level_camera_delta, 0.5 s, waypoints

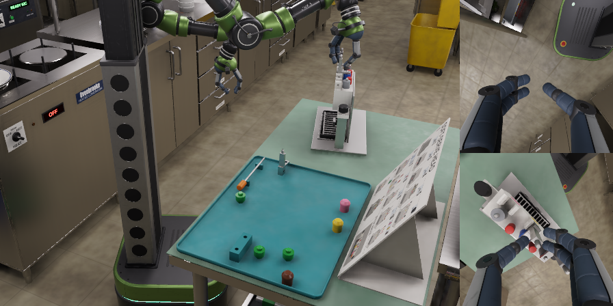R 371 614 1620, -13 99 6, -63 -12 76, 21, tips 0 -20 145, 12 19 147, -12 16 146. L 4 862 1947, 19 98 1, -98 19 -2, 20, tips 0 19 145, 12 -18 147, -12 -18 147. Base. Camera 1772, 0 51 86, 100 0 0

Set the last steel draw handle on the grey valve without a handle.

R495445492501508494501t500500500i500500500m500502500 L500500500500500500501t500500500i500500500m500500500 B500500500
